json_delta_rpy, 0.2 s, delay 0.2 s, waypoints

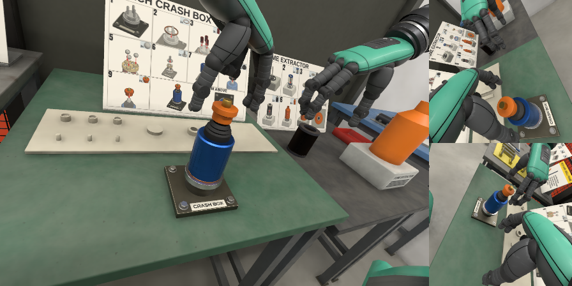R 355 -453 182, 0 0 -100, 51 86 0, 85, tips 15 -4 125, 24 97 126, 6 97 125, -10 41 66, -21 39 59. L 437 -273 174, 0 0 -100, 4 100 0, 90, tips 15 6 124, 24 -99 125, 6 -99 125, -10 -40 65, -21 -39 59. Base. Head -42 14. Camera 254 -63 269, 56 -65 -51, -61 -74 27

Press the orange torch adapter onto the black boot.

{"right": {"position": {"x": -0.2, "y": 0.3, "z": 0.2}, "thumb": {"thumb_x": 0.0, "thumb_y": 0.4, "thumb_z": 0.0}, "index": {"index_x": -0.3, "index_y": -0.7, "index_z": -0.2}, "middle": {"middle_x": -0.1, "middle_y": 0.1, "middle_z": 0.8}, "ring": {"ring_x": 0.0, "ring_y": 0.1, "ring_z": -0.9}, "little": {"little_x": -0.5, "little_y": 0.0, "little_z": -1.0}}, "left": {"position": {"x": -1.4, "y": 14.1, "z": 40.0}, "thumb": {"thumb_x": 0.1, "thumb_y": -0.1, "thumb_z": 0.0}, "index": {"index_x": -0.1, "index_y": 0.4, "index_z": 0.0}, "middle": {"middle_x": 0.3, "middle_y": 0.1, "middle_z": -0.3}, "ring": {"ring_x": 0.0, "ring_y": 0.0, "ring_z": 0.8}, "little": {"little_x": 0.5, "little_y": 0.3, "little_z": -0.4}}, "base": {"forward": 0.5, "left": -0.2, "turn_left": 0.0}, "head": {"pan": 0.2, "tilt": -0.1}}
